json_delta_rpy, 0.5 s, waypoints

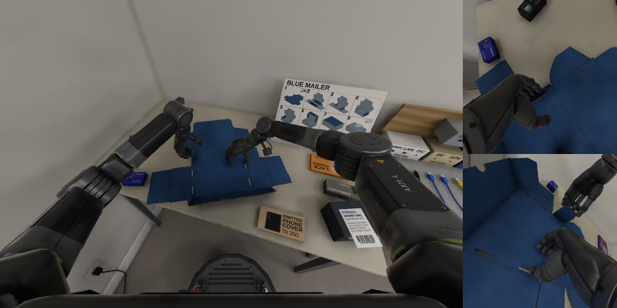R 530 -31 817, 0 3 -100, -7 100 3, 41, tips 15 19 125, 21 75 125, 4 75 125, -13 75 122, -27 77 109. L 566 162 881, 23 -51 -83, 4 -85 53, 52, tips 15 -13 125, 21 -81 126, 4 -81 125, -12 -81 121, -27 -82 110. Base. Head 0 49. Camera 78 0 1411, 65 0 -76, 0 -100 0

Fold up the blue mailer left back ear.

{"right": {"position": {"x": -1.4, "y": -2.0, "z": -11.0}, "rotation": {"roll": -1.1, "pitch": 0.0, "yaw": 0.2}, "grip": 0.48, "thumb": {"thumb_x": -3.8, "thumb_y": -1.3, "thumb_z": 0.6}, "index": {"index_x": 0.0, "index_y": 7.3, "index_z": 1.0}, "middle": {"middle_x": 0.1, "middle_y": 0.8, "middle_z": 0.7}, "ring": {"ring_x": -0.1, "ring_y": 0.0, "ring_z": -0.1}, "little": {"little_x": -0.7, "little_y": 0.5, "little_z": -0.4}}, "left": {"position": {"x": 9.3, "y": -48.9, "z": -38.6}, "rotation": {"roll": 4.4, "pitch": 0.4, "yaw": 1.0}, "grip": 0.54, "thumb": {"thumb_x": 0.1, "thumb_y": 0.1, "thumb_z": 0.0}, "index": {"index_x": -0.6, "index_y": 0.7, "index_z": 0.0}, "middle": {"middle_x": 0.0, "middle_y": 1.3, "middle_z": 1.1}, "ring": {"ring_x": 0.0, "ring_y": -0.1, "ring_z": 0.0}, "little": {"little_x": 0.0, "little_y": -0.5, "little_z": 0.0}}, "base": {"forward": 0.0, "left": -0.1, "turn_left": 0.0}, "head": {"pan": 0.1, "tilt": 0.0}}
